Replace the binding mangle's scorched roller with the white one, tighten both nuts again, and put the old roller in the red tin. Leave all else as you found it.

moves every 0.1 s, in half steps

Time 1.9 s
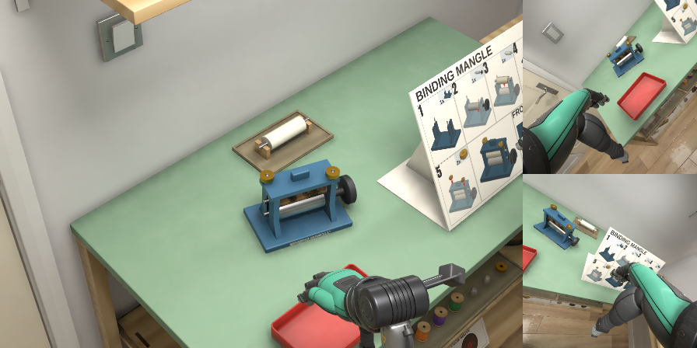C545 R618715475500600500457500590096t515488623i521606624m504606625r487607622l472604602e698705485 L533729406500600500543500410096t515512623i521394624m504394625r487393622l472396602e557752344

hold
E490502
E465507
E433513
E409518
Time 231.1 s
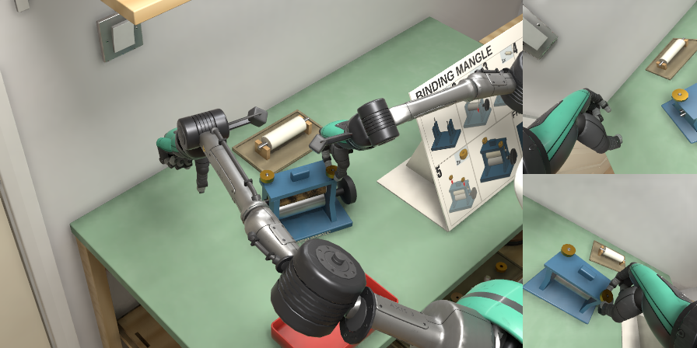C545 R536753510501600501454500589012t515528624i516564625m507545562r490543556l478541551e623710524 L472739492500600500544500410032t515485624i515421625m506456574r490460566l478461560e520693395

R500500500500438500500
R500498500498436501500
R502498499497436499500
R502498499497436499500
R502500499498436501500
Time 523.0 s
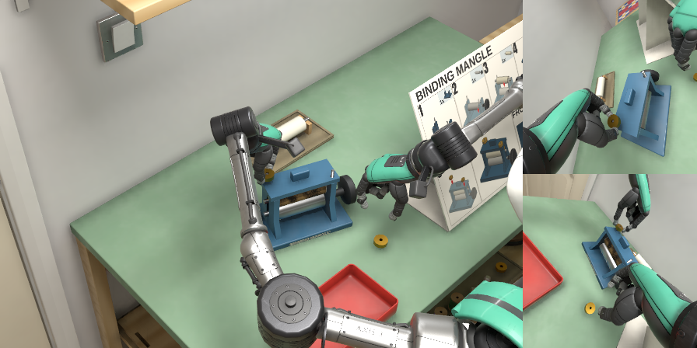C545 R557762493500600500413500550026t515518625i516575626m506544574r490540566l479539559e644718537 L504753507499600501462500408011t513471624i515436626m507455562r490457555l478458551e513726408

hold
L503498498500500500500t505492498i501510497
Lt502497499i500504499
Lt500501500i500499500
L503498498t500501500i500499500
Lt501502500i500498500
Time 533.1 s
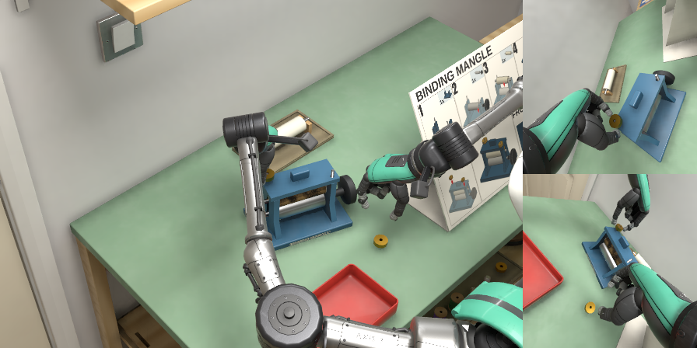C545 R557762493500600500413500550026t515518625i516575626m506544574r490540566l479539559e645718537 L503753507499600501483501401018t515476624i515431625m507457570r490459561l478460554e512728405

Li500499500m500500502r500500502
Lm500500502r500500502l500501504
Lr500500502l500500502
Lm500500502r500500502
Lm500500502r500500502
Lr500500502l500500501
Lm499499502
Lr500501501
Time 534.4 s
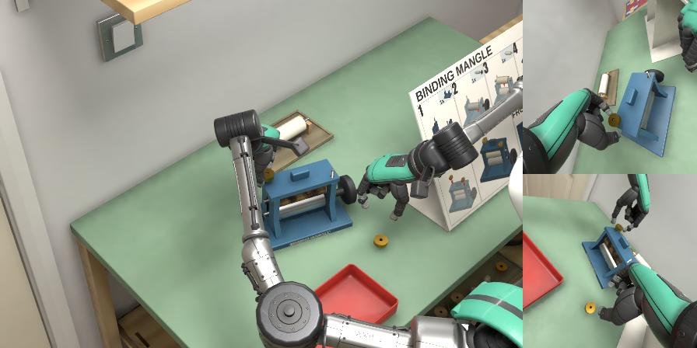C545 R557762493500600500413500550026t515518625i516575626m506544574r490540566l479539559e645718537 L503752507499600501467501405019t515476624i515429625m506457574r490460566l478461560e513729407

hold
L500498496
hold
L502500496i500502500
hold
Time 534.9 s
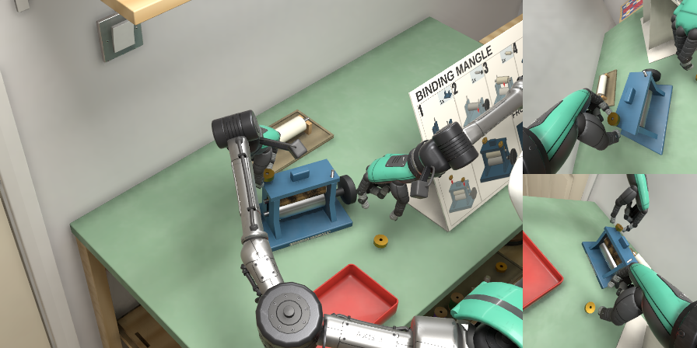C545 R557762493500600500413500550026t515518625i516575626m506544574r490540566l479539559e645718537 L503753506499600501466501406019t515476624i515428625m506457574r490460566l478461560e513729406

hold
Li500503500
Li500504500
hold
Lt500496500i500501500
hold
Lt500496500
Lt500496500
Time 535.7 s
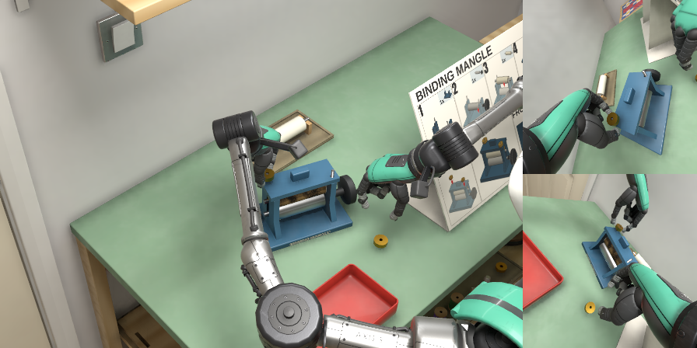C545 R557762493500600500413500550026t515518625i516575626m506544574r490540566l479539559e645718537 L503753506499600501466501406016t515473624i515428626m506457574r490460566l478461560e513729406

hold
Lt500497500
Lt500497500
Lt500497500
Lt500497500
Lt500497500
Lt500501500i500503499
Lt500494498i501511498m500500499r500500499l501500499
L500498500t501486495i502519496m500500497r500500497l501500497
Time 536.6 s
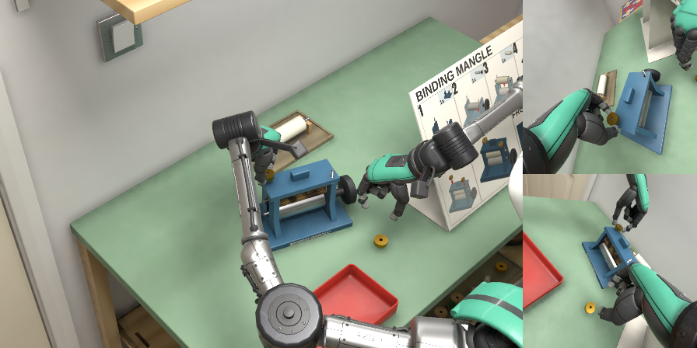C545 R557762493500600500413500550026t515518625i516575626m506544574r490540566l479539559e645718537 L503753506499600501466501406010t515467624i515428625m506457574r490460566l479461560e513729406

Lt502479492i503524493
Li503524493m500500497r500500497l501500497
Lt502479492i504524492m500500497r500500497l500500498
Lm500500497l500500498
Lt502478492i504525492m500500497r500500497l500500498
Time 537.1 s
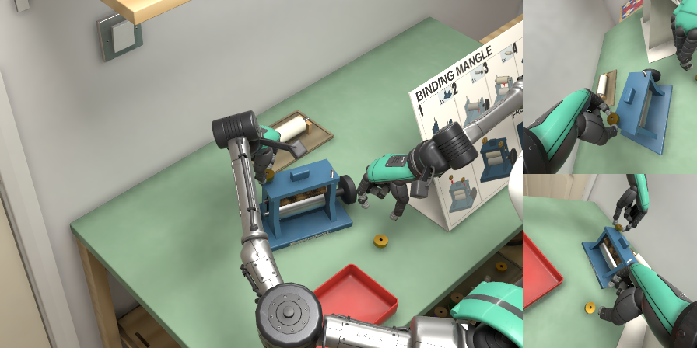C545 R557762493500600500413500550026t515518625i516575626m506544574r490540566l479539559e645718537 L503753506499600501466501406008t515466624i515430625m506457569r490460561l479461555e513729406

Lt503477491m500500497l500499498
Lm500500497r500499497l500499498
Lm500500497l500499498
hold
Lm500499498r499499499l500499498
L500498500
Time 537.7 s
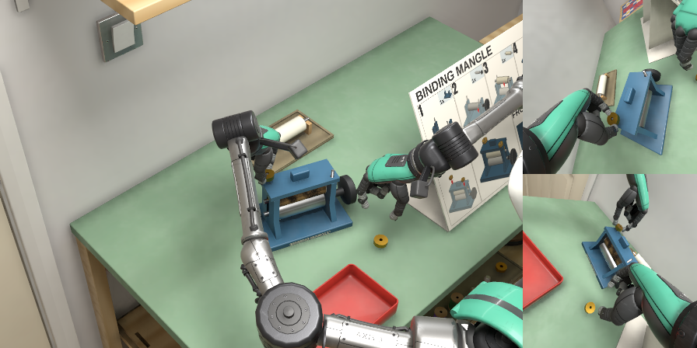C545 R557762493500600500413500550026t515518625i516575626m506544574r490540566l479539559e645718537 L503753506499600501466501406008t515466624i514431625m506456563r490459557l478459551e513729406

hold
Lm500499499r500499499
Lt502484494i503519495
Lt501491497i502512497r500499499
Lr500499499
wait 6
L501498497500496500500
L501498497500488500500
L500498500500480500500
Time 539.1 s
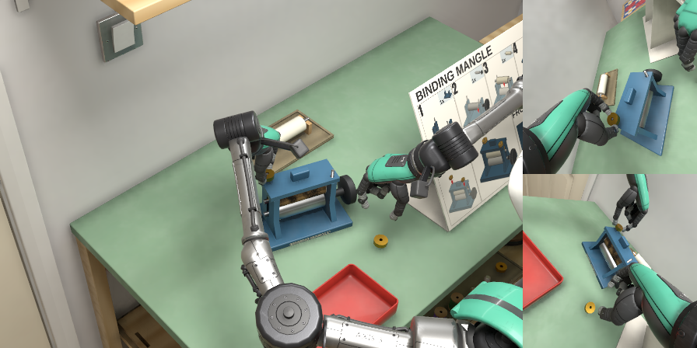C545 R557762493500600500413500550026t515518625i516575626m506544574r490540566l479539559e645718537 L503753506499600501469501405009t515467624i515430625m506455562r490457556l478458551e512729406

L500498500500478500500t501488496i502515496
L500498500500478500500t502486495i502516496
L499498498500478500500t502485495
L499498498500478500500t503485495
L500498500500478500500t504482494i503518495
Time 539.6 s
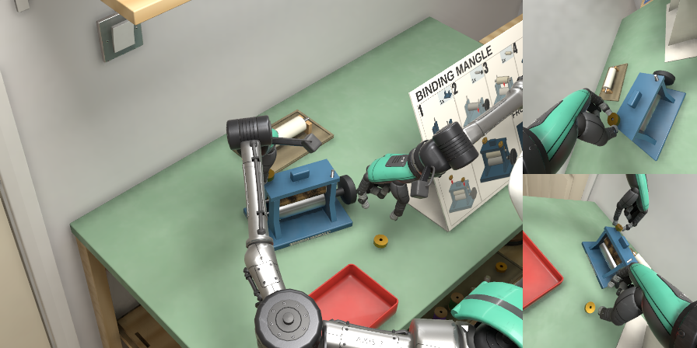C545 R557762493500600500413500550026t515518625i516575626m506544574r490540566l479539559e645718537 L503753506499600501489501401009t514467624i515431625m506455562r490457556l478458551e512728403

L502498499500478500500t505480493i503520494
L500498500501476502500t506478492i503522493
L500498500501476502500t506476491i502524492
L499498498500478500500t507476491
L499498498500478500500
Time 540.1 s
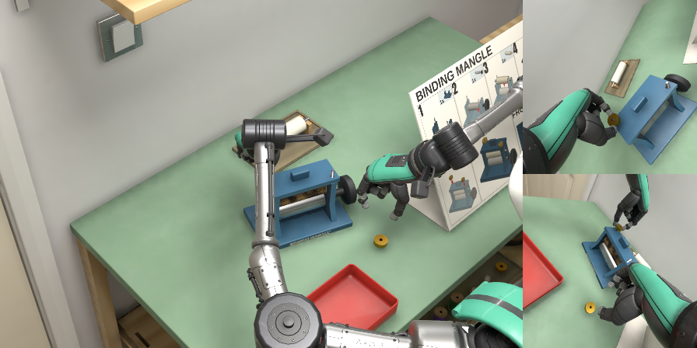C545 R557762493500600500413500550026t515518625i516575626m506544574r490540566l479539559e645718537 L504753506499600501509501400008t511466624i516432625m506455562r490457556l478458551e512728401

L500498500500476500500
L507498500500478500500
L507498500500480500500i503520493
L504498500500478500500
L503498501500478500500
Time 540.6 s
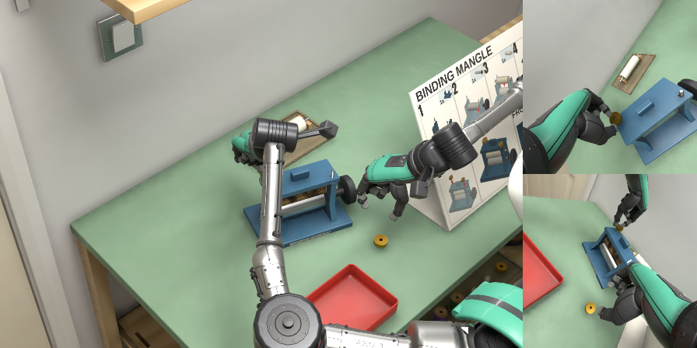C545 R557762493500600500413500550026t515518625i516575626m506544574r490540566l479539559e644718537 L502753506498600501530501405005t514464623i515435625m506455562r490457556l478458551e512727400

L504498502500478500500
L506498501500480500500
L503498501500480500500t508478491i503518494
L503498501500478500500
L508496502500478500500t507479491i503516494
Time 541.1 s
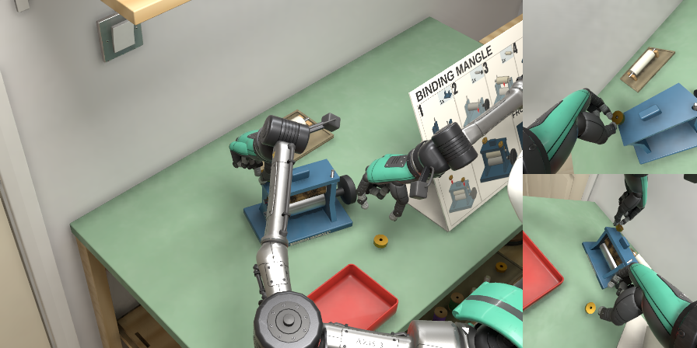C545 R557762493500600500413500550026t515518625i516575626m506544574r490540566l479539559e644718537 L501753505498600501549501413000t515460622i516440623m506455562r490457556l478458551e512726400

L508496502500480500500i502515495
L507496503500484500500
Lt503483493i503516494
Lt503484494i503514495
Li503514494
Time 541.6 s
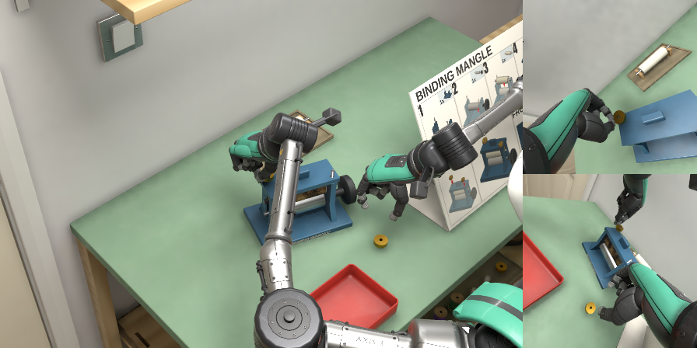C545 R557762493500600500413500550026t515518625i516575626m506544574r490540566l479539559e644718537 L501753504498600500559502419000t514455621i517444623m506455562r490457556l478458551e512726401

Li502515494
L509498504501488497500t504485493i502516493
L506498499501460497500t504484493
L507498496500438500500i502515493
L511498495500430500500
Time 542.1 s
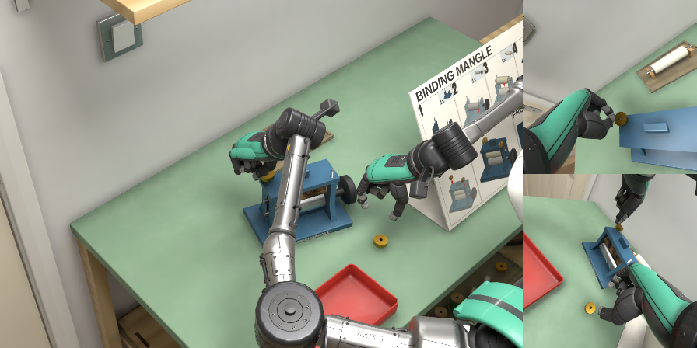C545 R557762493500600500413500550026t515518625i516575626m506544574r490540566l479539559e645718537 L501753504499600501578501437000t514447619i520446623m506455562r490457556l478458551e512725405

L511498495500428500500i500516493
L500498500500512500500
hold
hold
hold
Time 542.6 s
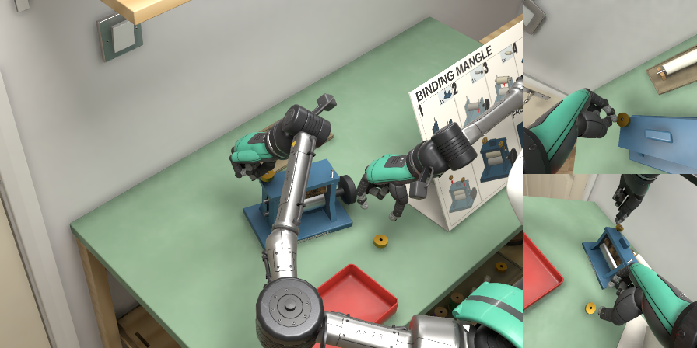C545 R557762493500600500413500550026t515518625i516575626m506544574r490540566l479539559e644718537 L500753503499600501583502444000t514444618i523450622m506455562r490457556l478458551e513725406

Lt503493497
L503498501500500500500
Lt503502501i496505497m500501503r500501502l500501501
Lt502520506i494491502m500501504r500502506l501501503
Lt502531507i494480504m500502510r500503507l501502507
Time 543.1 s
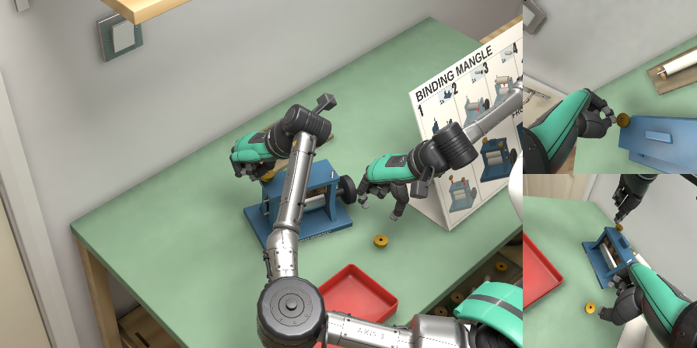C545 R557762493500600500413500550026t515518625i516575626m506544574r490540566l479539559e645718537 L500752503498600501583502444000t511447619i520451621m506455564r490459558l478459552e513725406

Lt504529506i496479504m500501506r500501507l500501505
Lm500500506
Lr500500502l500500502
Lr500500502
Lt500501500i499500500m500500502
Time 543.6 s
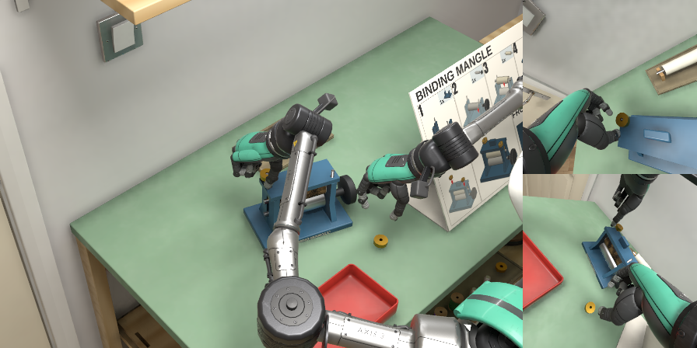C545 R557762493500600500413500550026t515518625i516575626m506544574r490540566l479539559e645718537 L500752503499600501583502444018t515476625i516430625m506456573r490460565l478461558e513725406

Lm500500501l500500501
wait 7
L503498501
L508498502500502500500
L511498503500504500500
L509500504
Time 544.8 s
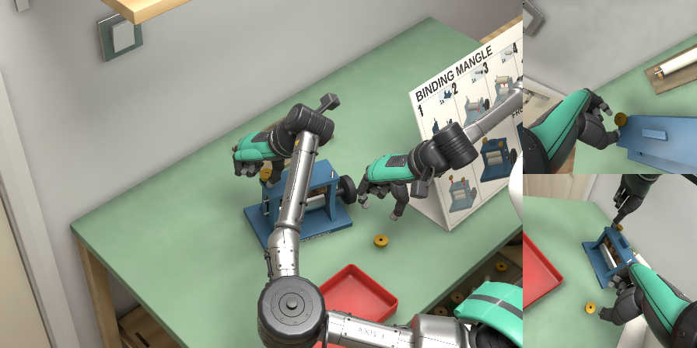C545 R557762493500600500413500550026t515518625i516575626m506544574r490540566l479539559e645718537 L501752504499600501582502443018t515476625i515430625m506456574r490460566l478461559e513725406

L507500503
L507500503
L506500501
L506498501
hold
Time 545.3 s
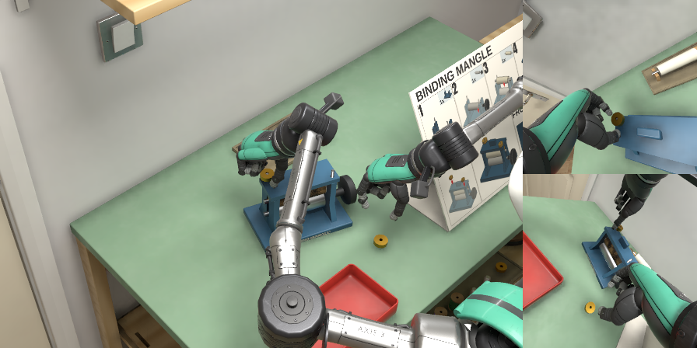C545 R557762493500600500413500550026t515518625i516575626m506544574r490540566l479539559e645718537 L503753504499600501582502443018t515476625i515430625m506456574r490460566l478461559e513725407

L503498501
hold
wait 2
Lt500494500i500505500
hold
Lt500495500i500505500
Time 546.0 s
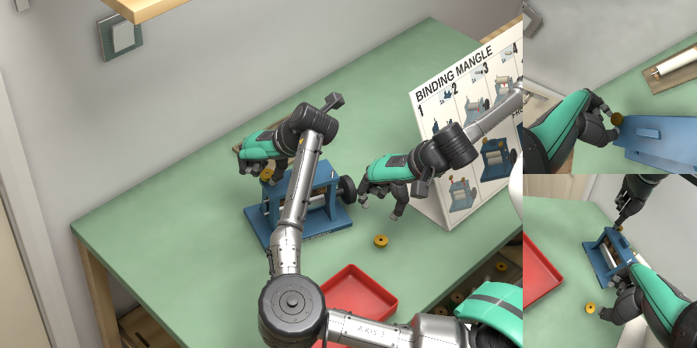C545 R557762493500600500413500550026t515518625i516575626m506544574r490540566l479539559e645718537 L503752505499600501582502443011t515471625i515434625m506456574r490460566l478461559e513725407

Lt500495500i500505500
Lt500496500i500501500
Lt500495500
Lt500499499i500503499
Lt500495498i501508498m500500499r500500499
Lm500500497r500500497l501500498
hold
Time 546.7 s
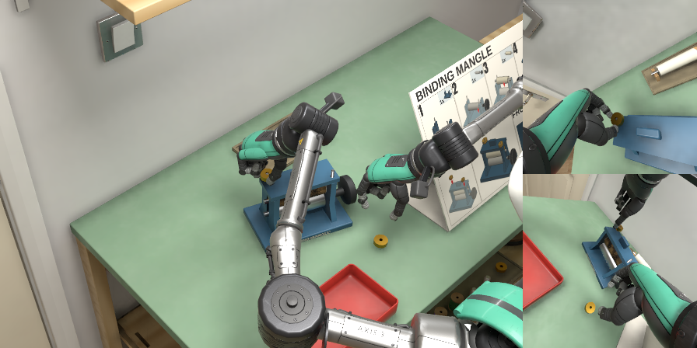C545 R557762493500600500413500550026t515518625i516575626m506544574r490540566l479539559e644718537 L503753504499600501582502443006t515467624i515437625m506456573r490460565l479461559e513725407

Lm500500497r500500497l501500497
Lt501496499i501506499m500500497r500500497
Lt501495499i501507499m500500497r500500497l500500498
Lt501494498i501508498m500500497r500500497l500500498
Lt501492498i501509497m500500497r500500497l500499498
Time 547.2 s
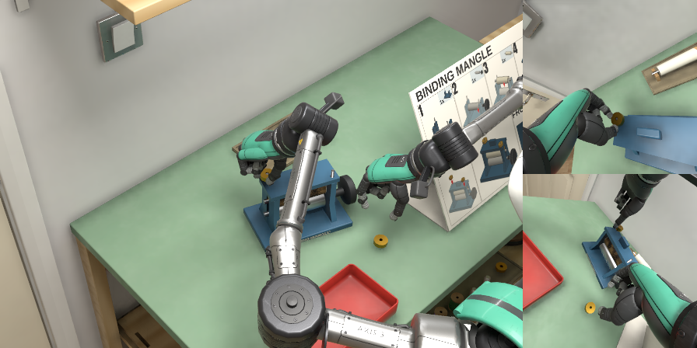C545 R557762493500600500413500550026t515518625i516575626m506544574r490540566l479539559e644718537 L503752504499600501582502443005t514466624i515438626m506456568r490460560l479461555e513725407

L502500499t502491498i502510497m500500497l500499498
Li502511497m500500497r500499498l500499498
Lt502491497m500500497r500499498l500499498
Li502511497m500499498
L501498502t501491497m500499498r500499499l500499499
hold
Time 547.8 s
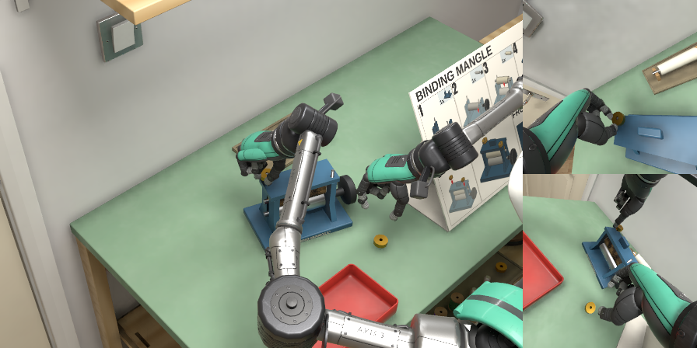C545 R557762493500600500413500550026t515518625i516575626m506544574r490540566l479539559e644718537 L502753504499600501582502443002t514464623i516440625m507455563r490459557l478458551e513725407

L503498501
L503498501r499499499
hold
L503498501
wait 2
L503498501500496500500
L503498501500488500500
L502498499500480500500
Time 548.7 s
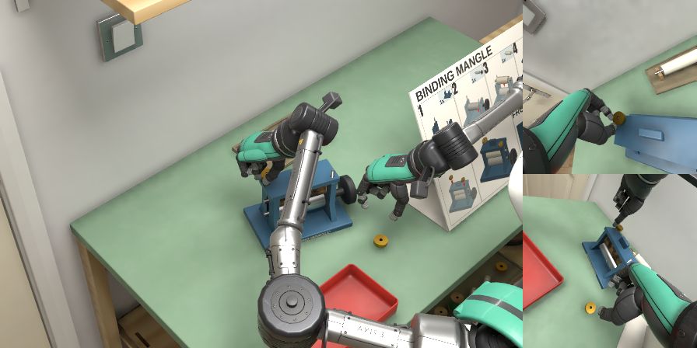C545 R557762493500600500413500550026t515518625i516575626m506544574r490540566l479539559e645718537 L502753504499600501585502448000t513462623i516443625m507455562r490458556l478458551e513725407

L503498501500478500500
L503498501500478500500t503494498i501508497r500499500
L503498501500478500500t503495499
L502498499500478500500
L504498500500478500500
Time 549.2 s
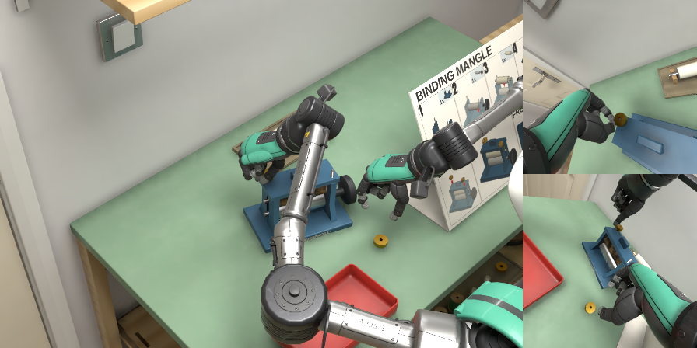C545 R557762493500600500413500550026t515518625i516575626m506544574r490540566l479539559e644718537 L502752503499600501594501466000t514457622i517446624m507455562r490457556l478458551e514725411

L503498498500476500500
L502500499500476500500
L502500499500478500500
L503500501500478500500
L503500501500478500500t502503503i499493502m500501512r500503510l501503509
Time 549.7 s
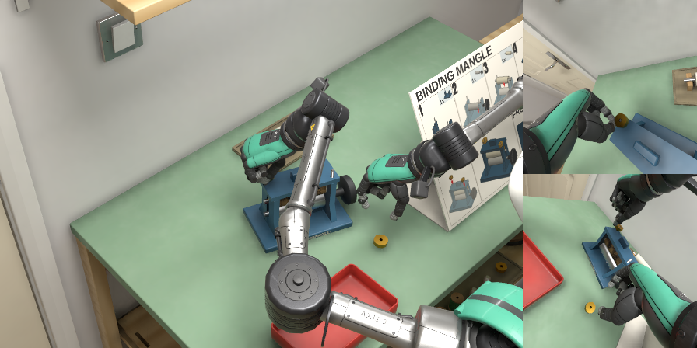C545 R557762493500600500413500550026t515518625i516575626m506544574r490540566l479539559e645718537 L502752503499600501599501486000t514457622i517446623m507455563r490457557l478458551e515724416

L502500499500478500500
L503500498500476500500t502501502
L503500498498476501500t502502500i500499500
L500500500500500500500t502497499i501506499m500500499r500500499l500500499
Lt502493497i501510497m500500497r500500497l500500497
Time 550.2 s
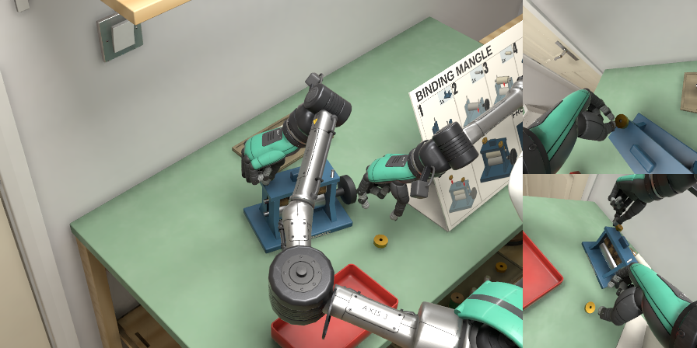C545 R557762493500600500413500550026t515518625i516575626m506544574r490540566l479539559e644718537 L502752502499600501600501496000t513457623i516443625m507456573r490460565l479461559e517724419

Lt503492497i501510497l501500497
Lm500500497r500500497l501500497
Lm500500497r500500497l501499497
Ll500500498
Lt502497499i501504498
Lt502507501i500496500m500500502r500500502l500500502
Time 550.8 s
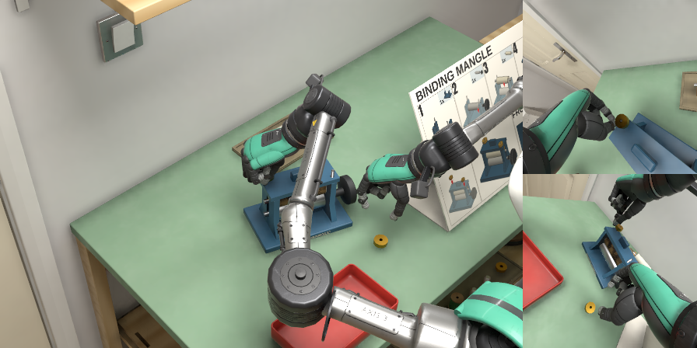C545 R557762493500600500413500550026t515518625i516575626m506544574r490540566l479539559e645718537 L502752502499600501600501496000t514456622i517445624m507456569r490460561l479461555e516725418

Lt501518502i499488501m500501504l500500504
Lt501520502i498486502
Lt502519501m499500502r500500502
Lt501508500m499500502r500500502l500500501
Lt500502500r500500502l500500501
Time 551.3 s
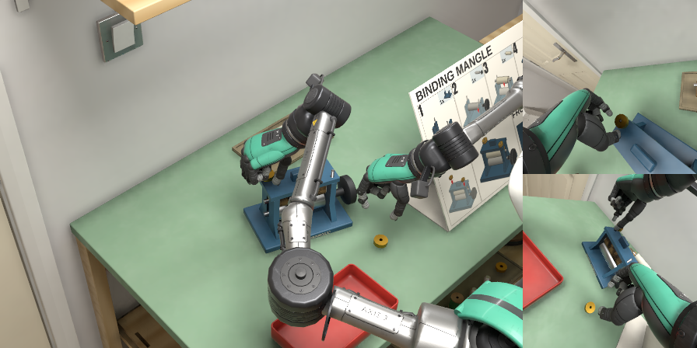C545 R557762493500600500413500550026t515518625i516575626m506544574r490540566l479539559e645718537 L502752503499600501600501496019t515478624i515431626m506457574r490460565l479461559e516725418

Lm500500501r500500502
Lt500499500
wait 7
L500498500500506500500
L502500503500528500500
L503500505500550500500
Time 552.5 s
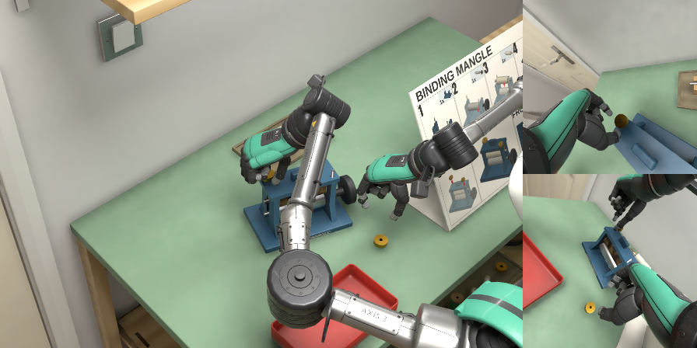C545 R557762493500600500413500550026t515518625i516575626m506544574r490540566l479539559e645718537 L503752503499600501599501488019t515477624i515430626m506457574r490460566l479461560e516725417

L503498505500560500500
L504498502500560500500
L506500501500560500500
L504500502500562500500
L501498502500562500500
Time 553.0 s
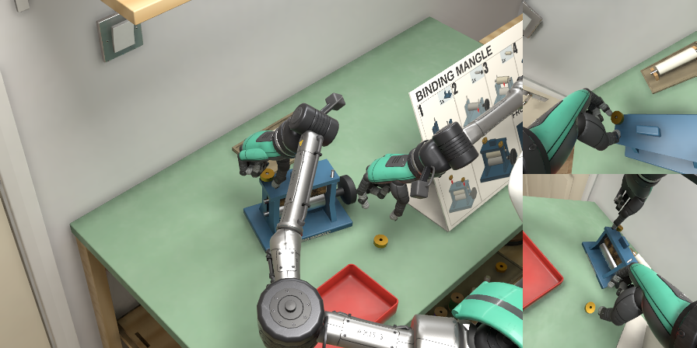C545 R557762493500600500413500550026t515518625i516575626m506544574r490540566l479539559e645718537 L503752504499600501578501437019t515477624i515430626m506457574r490460566l479461560e513728406

L501498502502562499500
L503498501502556499500
L502500499500534500500
Li501501499
L501500502i501502499
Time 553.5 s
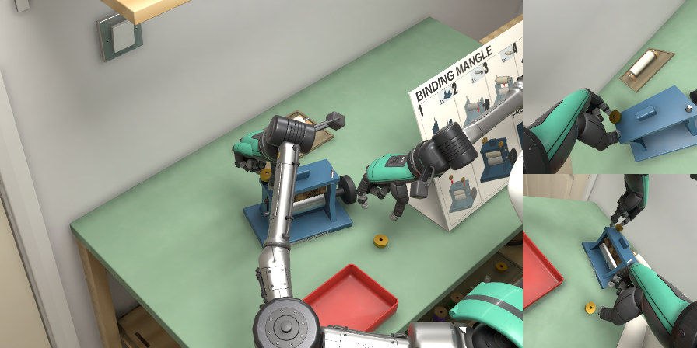C545 R557762493500600500413500550026t515518625i516575626m506544574r490540566l479539559e645718537 L503752504499600501549501413020t515477624i515429626m506457574r490460566l479461560e512730401

hold
hold
L503498501
Li500503500
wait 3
Lt500498500i501502499
Lt500496500i501501500
Li500501500
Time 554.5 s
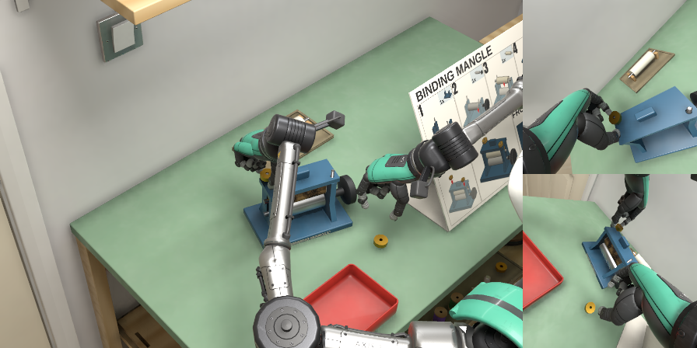C545 R557762493500600500413500550026t515518625i516575626m506544574r490540566l479539559e644718537 L504752505499600501550501413018t515475624i515429625m506457574r490460566l479461560e512730402

Lt500496500i500499500
L500498500t500497500i500501500
Lt500497500i500501500
Lt500497500i500501500
Lt500497501
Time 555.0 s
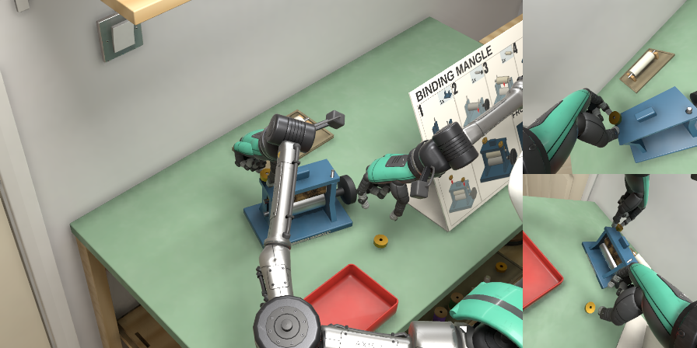C545 R557762493500600500413500550026t515518625i516575626m506544574r490540566l479539559e645718537 L504752505499600501549501413013t515470624i515428626m506457574r490460566l479461560e512730402

hold
Lt499496500
Lt499494500
hold
Lt500495500
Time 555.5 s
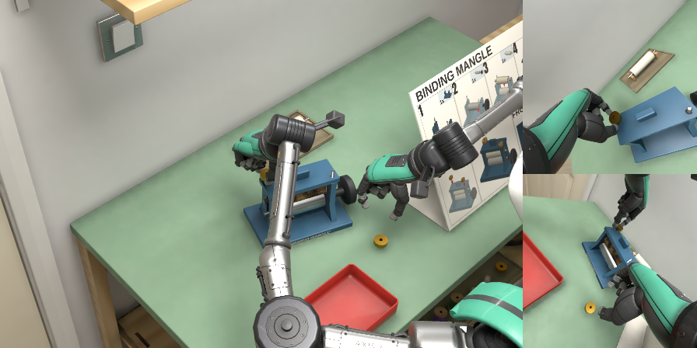C545 R557762493500600500413500550026t515518625i516575626m506544574r490540566l479539559e645718537 L504752505499600501549501413008t515465625i515428626m506457574r490460566l479461560e512730402

Lt501495498i501507499
L500500500t501489495i501513497m500500497r500500497l500500498
Ll501500497
Lt501489496i501512497m500500497r500500497
Lm500500497r500500497l501499497
Li502512498m500500497r500500497
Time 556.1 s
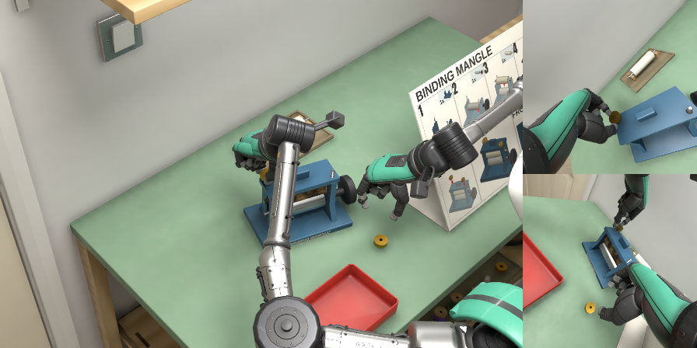C545 R557762493500600500413500550026t515518625i516575626m506544574r490540566l479539559e644718537 L503752505499600501550501413005t515463624i514431625m506457570r490460562l479461556e512730402

Lt501488496m500500497r500500497l500500498
Lm500500497r500499497l500500498
hold
Lm500500497r500499498l500499498
hold
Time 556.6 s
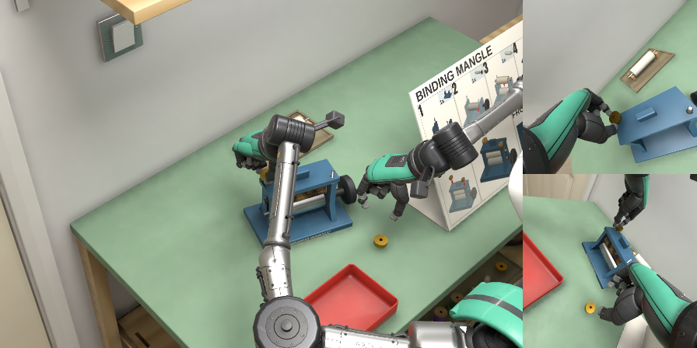C545 R557762493500600500413500550026t515518625i516575626m506544574r490540566l479539559e645718537 L503752505499600501550501413005t515464624i515431625m506456565r490459558l479460553e512730402

Lm500500497r500499498l500499498
hold
hold
Lm500498499r499499499l500499499
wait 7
L502498499500498500500
L502498499500490500500
